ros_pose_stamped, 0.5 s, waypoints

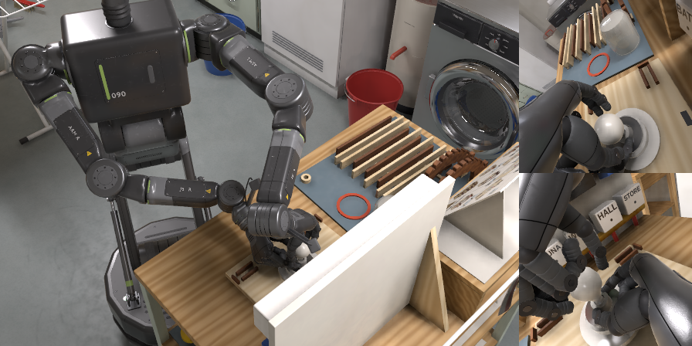R 533 294 918, 38 81 -45, 90 -43 0, 12, tips 15 29 124, 15 66 125, 7 45 63, -10 43 56, -22 42 50. L 539 302 964, 0 0 -100, 59 -81 0, 54, tips 16 -12 125, 24 -81 125, 7 -81 125, -10 -40 66, -21 -39 60. Base. Camera 1331 5 2107, -67 17 -72, 27 96 -2
right_pose: {position: {x: 0.5332, y: 0.2941, z: 0.9178}, orientation: {x: -0.721, y: -0.454, z: -0.442, w: 0.281}}
right_gripper: {position: 0.0119}
right_thumb: {thumb_x: 0.0147, thumb_y: 0.0287, thumb_z: 0.1242}
right_index: {index_x: 0.0148, index_y: 0.0663, index_z: 0.1254}
right_middle: {middle_x: 0.0066, middle_y: 0.0448, middle_z: 0.0629}
right_ring: {ring_x: -0.0101, ring_y: 0.0433, ring_z: 0.0557}
right_little: {little_x: -0.0220, little_y: 0.0418, little_z: 0.0504}
left_pose: {position: {x: 0.5387, y: 0.3018, z: 0.9638}, orientation: {x: 0.951, y: 0.311, z: -0.001, w: 0.000}}
left_gripper: {position: 0.0545}
left_thumb: {thumb_x: 0.0156, thumb_y: -0.0116, thumb_z: 0.1247}
left_index: {index_x: 0.0237, index_y: -0.0812, index_z: 0.1250}
left_middle: {middle_x: 0.0065, middle_y: -0.0810, middle_z: 0.1252}
left_ring: {ring_x: -0.0100, ring_y: -0.0404, ring_z: 0.0660}
left_little: {little_x: -0.0210, little_y: -0.0389, little_z: 0.0597}
base: {forward: 0.0000, left: 0.0000, turn_left: 0.000}

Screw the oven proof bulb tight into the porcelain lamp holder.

right_pose: {position: {x: 0.5325, y: 0.2938, z: 0.9144}, orientation: {x: -0.722, y: -0.454, z: -0.440, w: 0.280}}
right_gripper: {position: 0.0000}
right_thumb: {thumb_x: 0.0122, thumb_y: 0.0476, thumb_z: 0.1183}
right_index: {index_x: 0.0181, index_y: 0.0446, index_z: 0.1184}
right_middle: {middle_x: 0.0066, middle_y: 0.0449, middle_z: 0.0629}
right_ring: {ring_x: -0.0102, ring_y: 0.0435, ring_z: 0.0556}
right_little: {little_x: -0.0216, little_y: 0.0419, little_z: 0.0503}
left_pose: {position: {x: 0.5382, y: 0.3007, z: 0.9655}, orientation: {x: 0.893, y: 0.450, z: -0.001, w: 0.000}}
left_thumb: {thumb_x: 0.0154, thumb_y: -0.0109, thumb_z: 0.1247}
left_middle: {middle_x: 0.0065, middle_y: -0.0809, middle_z: 0.1252}
left_ring: {ring_x: -0.0102, ring_y: -0.0404, ring_z: 0.0652}
left_little: {little_x: -0.0207, little_y: -0.0388, little_z: 0.0597}
